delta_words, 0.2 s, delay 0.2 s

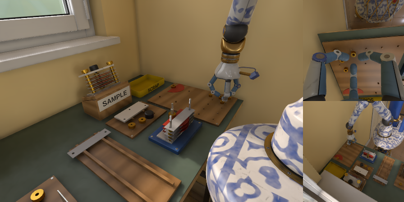R 271 338 604, 0 100 0, -96 0 -29, 24, tips 0 -20 132, 17 10 133, -17 10 133. Base. Camera 365, -2 49 87, 100 5 0

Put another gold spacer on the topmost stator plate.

R left 1 down 12 near 1 open 1t500500500i500500500m500500500 B500500500
